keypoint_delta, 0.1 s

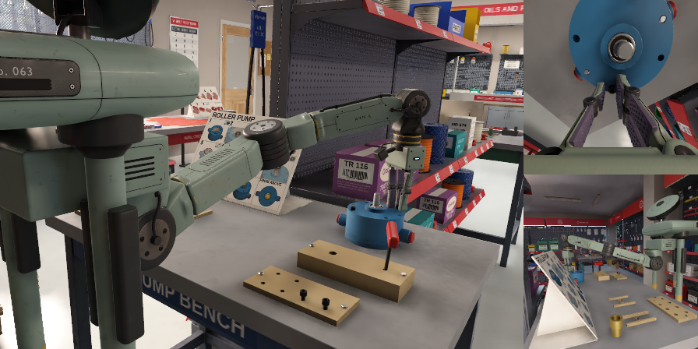R 358 300 984, 0 100 1, -32 0 95, 17. Base. Camera 399, 1 24 97, 100 -3 0

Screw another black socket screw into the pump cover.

R501500501513499509484500491 B500500500
